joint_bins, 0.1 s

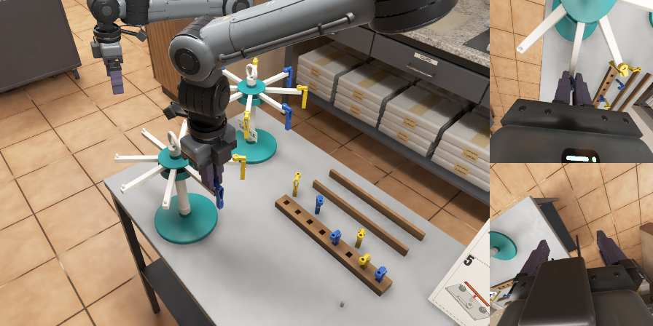R joints 29 -2 -4 75 -1 -98 5, 608 -210 1024, 9 0 -100, 0 -100 0, 94. L joints 91 46 -115 93 -64 1 -113, 492 291 1044, -1 -4 -100, -94 -33 2, 12. Torso joints 697. Base. Camera 643 820 1594, -28 -68 -68, -92 39 0

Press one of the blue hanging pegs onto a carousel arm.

128 128 128 128 128 128 128 255 127 127 128 126 128 129 128 0 128 128 128 128
